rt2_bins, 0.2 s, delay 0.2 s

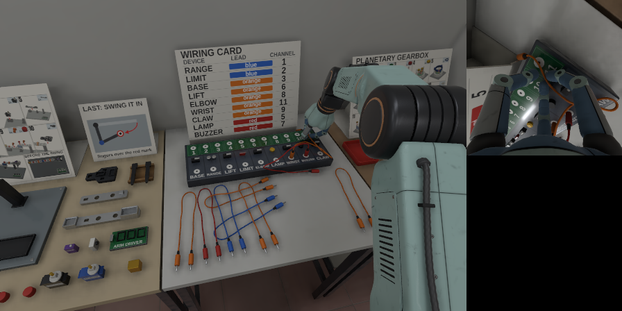R 637 -201 54, 28 1 -96, -96 -1 -28, 14, tips 0 -19 147, 11 6 146, -11 6 147. Base. Camera 63 195 598, 68 -13 -72, -19 -98 0

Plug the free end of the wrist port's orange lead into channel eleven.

0 128 128 128 128 128 128 241 128 128 128 127 127 128 129 128 128 128 128 128
